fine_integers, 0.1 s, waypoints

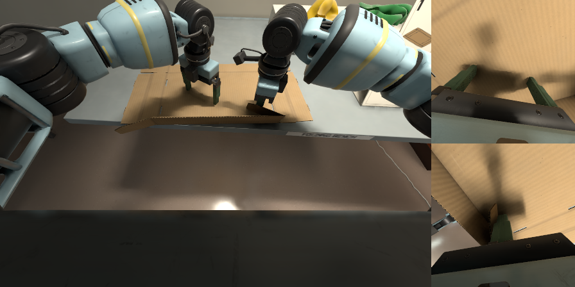R 548 -134 29, 0 0 -100, 97 -26 0, 0. L 625 49 15, 1 0 -100, -58 -82 0, 110. Base. Head 0 60. Camera 211 0 387, 50 0 -87, 0 -100 0
54843,-13412,2934,24921,19080,19,0,62460,4866,1490,29928,-9493,95,10963,0,0,0,17,10521

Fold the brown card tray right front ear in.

54598,-13357,2772,24942,19107,2,30,62402,4836,707,29905,-9536,32,11000,11,-1,0,13,10517
